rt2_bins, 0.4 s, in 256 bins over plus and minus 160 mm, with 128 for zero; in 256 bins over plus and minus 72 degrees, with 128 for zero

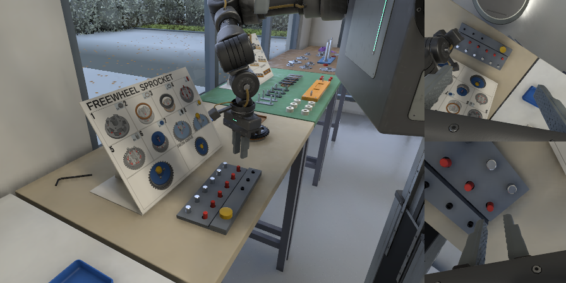R 358 -149 950, 0 -1 -100, 72 -69 1, 23. L 317 18 1345, 0 0 -100, 0 100 0, 110. Base. Camera 296 588 1358, 17 -87 -45, -98 -19 0

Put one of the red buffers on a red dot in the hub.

0 128 131 115 128 128 128 201 128 128 128 128 128 128 0 128 128 128
